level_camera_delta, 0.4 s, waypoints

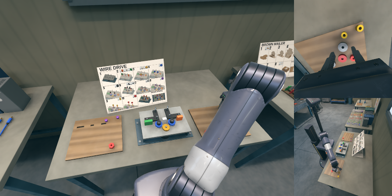R 483 602 501, 0 100 0, 99 1 16, 54. Base. Head -10 46. Camera 677, 0 72 69, 100 0 0

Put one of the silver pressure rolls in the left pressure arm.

R499504499500500500500 B500500500
